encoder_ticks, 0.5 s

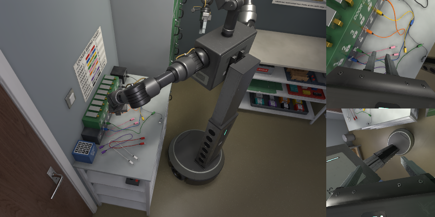R joints -38 141 52 134 -26 43 156, 317 -140 480, -34 43 -83, 59 -59 -55, 110. L joints 35 99 -77 105 -26 10 60, 330 591 174, 34 -25 -91, -60 -80 -1, 26. Torso joints 927. Base. Camera -506 1050 1348, 44 -46 -77, -68 -73 5
1614,3656,2635,3573,1755,2541,3821,110,2447,3178,1171,3238,1749,2165,2733,26,927,0,0,2048

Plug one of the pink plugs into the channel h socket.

1612,3657,2634,3573,1755,2538,3819,110,2496,3025,1301,3165,1371,2250,2187,26,929,0,0,2048
